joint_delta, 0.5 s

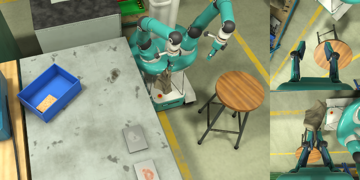R joints -23 19 62 -19 106 -71, 447 -171 951, -1 -1 -100, -100 0 1, 7. L joints -24 12 82 -7 90 59, 418 116 915, 0 -21 -98, -57 80 -17, 51. Torso joints 252. Camera 1357 -680 2222, -53 17 -83, 30 96 1

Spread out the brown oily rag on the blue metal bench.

R505492531502477503498 L506497523500479496500 T553
